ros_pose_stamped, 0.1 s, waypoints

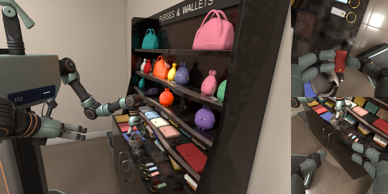R 525 -131 354, 2 83 -56, 99 7 14, 46, tips 0 -32 145, 12 31 147, -12 31 147. L 546 293 116, 18 -8 -98, -51 -86 -2, 15, tips 0 18 129, 12 -14 130, -12 -15 130. Camera 945 -489 630, -40 88 -28, 91 42 1
right_pose: {position: {x: 0.5248, y: -0.1313, z: 0.3538}, orientation: {x: -0.575, y: -0.669, z: -0.364, w: 0.299}}
right_gripper: {position: 0.0456}
right_thumb: {thumb_x: 0.0000, thumb_y: -0.0320, thumb_z: 0.1452}
right_index: {index_x: 0.0115, index_y: 0.0307, index_z: 0.1465}
right_middle: {middle_x: -0.0115, middle_y: 0.0306, middle_z: 0.1468}
left_pose: {position: {x: 0.5464, y: 0.2930, z: 0.1162}, orientation: {x: 0.960, y: -0.262, z: 0.100, w: 0.016}}
left_gripper: {position: 0.0150}
left_thumb: {thumb_x: 0.0000, thumb_y: 0.0176, thumb_z: 0.1293}
left_index: {index_x: 0.0115, index_y: -0.0143, index_z: 0.1301}
left_middle: {middle_x: -0.0115, middle_y: -0.0146, middle_z: 0.1302}

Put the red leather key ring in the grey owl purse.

right_pose: {position: {x: 0.5257, y: -0.1317, z: 0.3535}, orientation: {x: -0.575, y: -0.669, z: -0.364, w: 0.298}}
right_gripper: {position: 0.0460}
right_thumb: {thumb_x: 0.0000, thumb_y: -0.0323, thumb_z: 0.1453}
right_index: {index_x: 0.0115, index_y: 0.0298, index_z: 0.1462}
right_middle: {middle_x: -0.0115, middle_y: 0.0311, middle_z: 0.1469}
left_pose: {position: {x: 0.4926, y: 0.2904, z: 0.1762}, orientation: {x: 0.906, y: -0.380, z: 0.165, w: 0.084}}
left_gripper: {position: 0.0001}
left_thumb: {thumb_x: 0.0000, thumb_y: 0.0147, thumb_z: 0.1280}
left_index: {index_x: 0.0115, index_y: -0.0120, index_z: 0.1293}
left_middle: {middle_x: -0.0115, middle_y: -0.0123, middle_z: 0.1293}
